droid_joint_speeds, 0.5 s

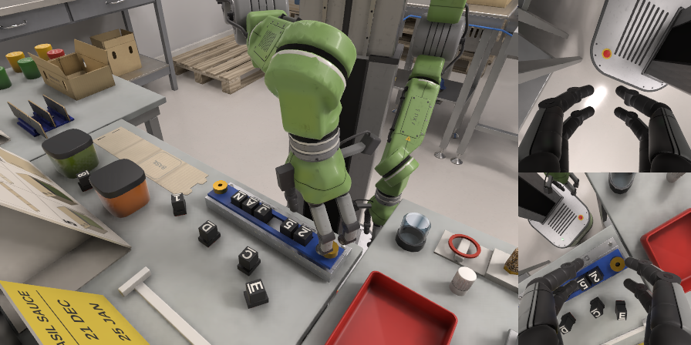R joints -34 2 79 20 54 -128 36, 455 101 931, -10 10 -99, 70 71 0, 58, tips 19 -37 147, 18 37 147, -18 38 147, -18 -51 146. L joints -4 -59 42 65 15 -56 40, 127 194 577, 0 0 -100, -93 -36 0, 30, tips 18 23 147, 18 -23 146, -18 -23 146, -18 23 146. Torso joints 731. Base. Camera 802 170 1317, -70 -34 -64, -41 91 -3

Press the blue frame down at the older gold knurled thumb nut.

[0.43, -0.70, 0.41, 0.39, 0.55, 0.08, 0.51, 0.53, 0.000, 0.000, 0.000, 0.000, 0.000, 0.000, 0.000, 0.000, 0.000, 0.000, 0.007, 0.000, 0.00, -0.06, 0.09, -0.04, 0.00, 0.01, 0.00, 0.76, 0.000, 0.000, 0.000, 0.000, 0.000, 0.000, 0.000, 0.000, 0.000, 0.000, 0.000, 0.000, -0.006, 0.000, 0.000, 0.000]
